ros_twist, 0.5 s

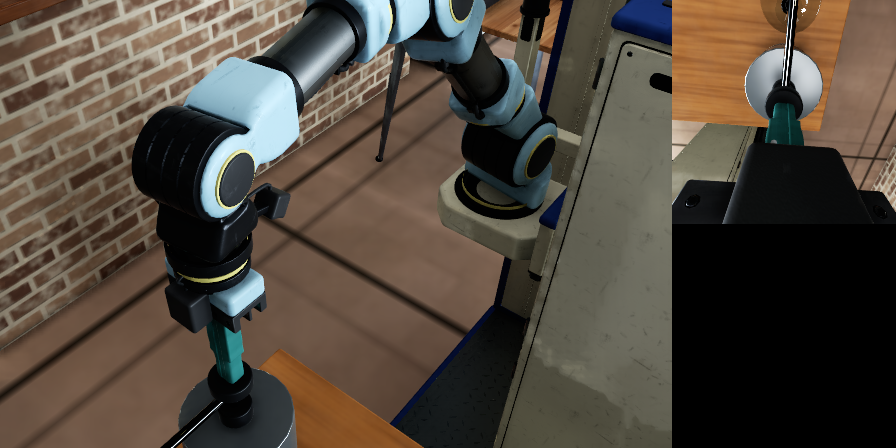R 768 -111 278, 0 0 -100, 0 -100 0, 0. Camera 1012 223 820, -58 -47 -67, -63 77 0

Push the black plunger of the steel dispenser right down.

twist: {linear: {x: -0.002, y: -0.001, z: -0.036}, angular: {x: 0.00, y: 0.00, z: 0.00}}
gripper: {position: 0.001}
